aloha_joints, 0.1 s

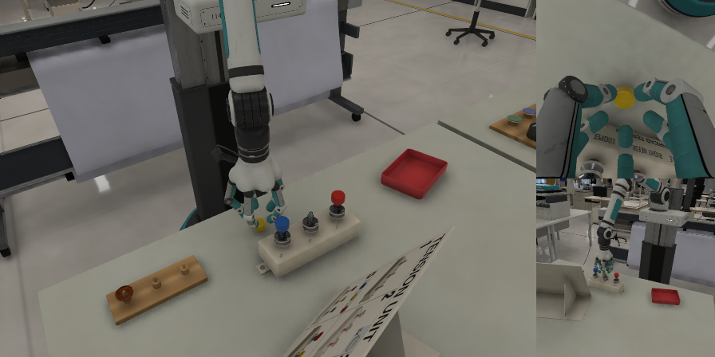R joints 15 58 94 0 27 -82, 587 -141 51, 1 0 -100, 40 92 0, 42, tips 0 -29 146, 27 -9 147, 17 23 147, -17 24 146, -28 -9 147. Torso joints 865. Camera 1174 -367 628, -73 31 -61, 43 90 -5
[0.264, 1.019, 1.642, 0.006, 0.473, -1.427, 0.27, 0.000, -0.029, 0.146, 0.027, -0.009, 0.147, 0.017, 0.023, 0.147, -0.017, 0.024, 0.146, -0.028, -0.009, 0.147, 0.865]

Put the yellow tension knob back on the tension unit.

[0.265, 1.060, 1.613, 0.006, 0.462, -1.427, 0.27, 0.000, -0.029, 0.146, 0.027, -0.009, 0.147, 0.017, 0.023, 0.147, -0.018, 0.024, 0.147, -0.028, -0.009, 0.147, 0.865]
